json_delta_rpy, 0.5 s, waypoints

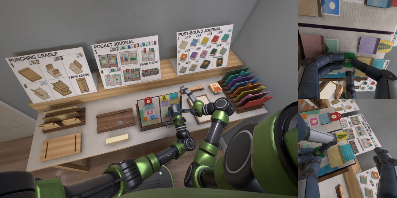R 478 -269 1030, 75 63 -19, 41 -24 88, 126, tips 0 -74 146, 12 73 147, -12 73 147. L 465 -221 950, 90 6 -43, 43 2 90, 15, tips 0 16 129, 12 -15 131, -12 -15 130. Base. Camera 100 -15 1704, 52 -9 -85, -18 -98 0

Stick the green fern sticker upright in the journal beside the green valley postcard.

{"right": {"position": {"x": 2.3, "y": 4.3, "z": -2.3}, "thumb": {"thumb_x": 0.0, "thumb_y": -0.1, "thumb_z": -0.1}, "index": {"index_x": 0.0, "index_y": 0.5, "index_z": 0.4}, "middle": {"middle_x": 0.0, "middle_y": 0.5, "middle_z": 0.4}}, "left": {"position": {"x": 1.8, "y": 0.3, "z": -0.9}, "grip": 0.11, "thumb": {"thumb_x": 0.0, "thumb_y": -0.9, "thumb_z": 0.2}, "index": {"index_x": 0.0, "index_y": 0.6, "index_z": -0.2}, "middle": {"middle_x": 0.0, "middle_y": -0.1, "middle_z": -0.3}}, "base": {"forward": 0.0, "left": -0.1, "turn_left": 0.0}}
